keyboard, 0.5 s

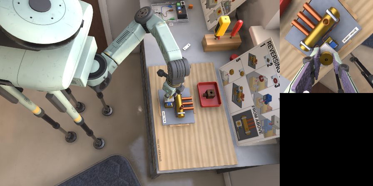R 143 950 405, 0 100 0, -68 0 -73, 27. Base. Camera 1053, 0 92 40, 100 0 0

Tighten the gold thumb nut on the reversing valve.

> z14
